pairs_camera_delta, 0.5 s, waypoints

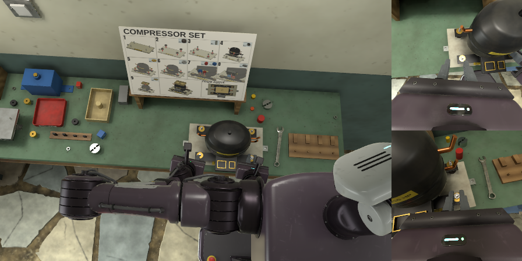R 215 106 1316, 14 -47 87, 98 18 -6, 12. L -14 96 1244, 13 -26 96, 97 21 -8, 32. Base. Camera 1339, 0 -32 -95

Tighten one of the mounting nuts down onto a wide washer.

R: position x=+0 y=-3 z=+1 rotation rx=+0.5 ry=-0.3 rz=-1.2 grip=+15 | L: position x=+0 y=+0 z=+0 | base forward=+0 left=+0 turn_left=+0.0
